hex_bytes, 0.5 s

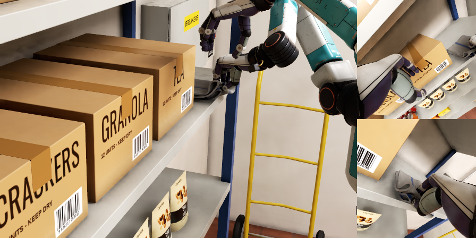R 130 452 1456, -30 92 24, -73 -38 57, 3, tips 16 41 119, 23 59 122, 2 59 123, -13 53 120, -28 54 107. L 108 278 1196, -14 99 6, 91 15 -40, 49, tips 15 -16 122, 21 -79 123, 4 -80 123, -12 -80 119, -28 -81 106. Camera 1804, 1 35 94, 100 -3 0

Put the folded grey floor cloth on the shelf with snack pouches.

5F58094799A58BC598FFF8008008008008008008008008008008008008017EA8037FF8008008008008007A3800800800800800800800800800800800800800800800
